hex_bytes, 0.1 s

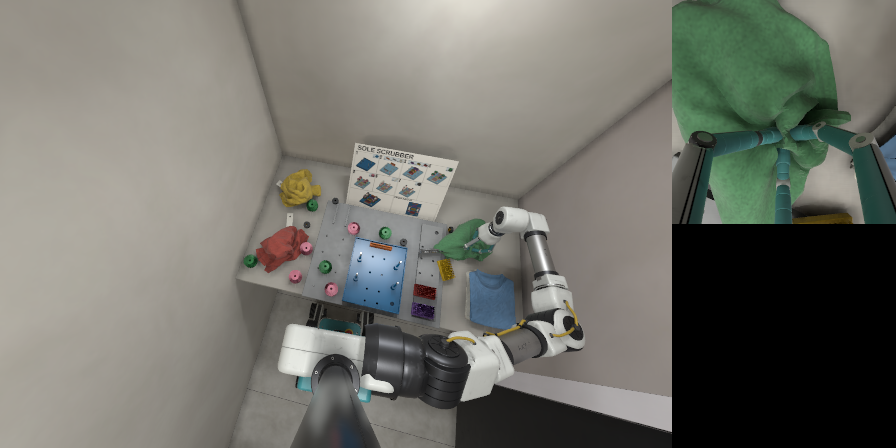R 578 1106 374, 0 100 0, -20 0 -98, 6, tips 0 -7 198, 9 7 199, -9 4 199. Base. Camera 1919, -1 92 40, 100 1 0

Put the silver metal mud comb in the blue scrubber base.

800800800800800800FFF8007408348CD873840733873840800800800
